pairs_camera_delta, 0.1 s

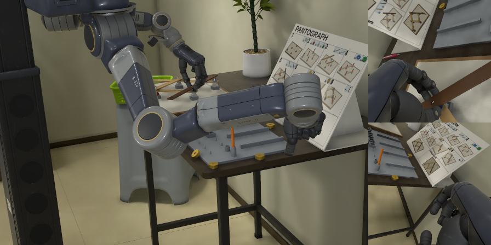R 232 52 1322, -2 80 59, 32 -56 77, 16, tips 18 25 107, 17 68 108, 6 43 74, -10 40 66, -22 39 60. L 32 -128 2084, 11 94 32, -85 -8 51, 14, tips 15 -32 124, 25 -61 126, 7 -62 125, -10 -43 56, -22 -41 51. Base. Camera 629, -6 -94 -33

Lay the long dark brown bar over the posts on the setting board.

R: position x=+0 y=+0 z=+0 grip=+1 thumb thumb_x=+0 thumb_y=+0 thumb_z=+0 index index_x=+0 index_y=+0 index_z=+0 middle middle_x=+0 middle_y=+0 middle_z=+0 ring ring_x=+0 ring_y=+0 ring_z=-1 little little_x=+0 little_y=+1 little_z=+0 | L: position x=+0 y=+3 z=+1 grip=-14 thumb thumb_x=+4 thumb_y=-29 thumb_z=-12 index index_x=-3 index_y=+15 index_z=-5 middle middle_x=-2 middle_y=+13 middle_z=-6 ring ring_x=+0 ring_y=+1 ring_z=+0 little little_x=+0 little_y=+0 little_z=+1 | base forward=+0 left=+0 turn_left=+0.0
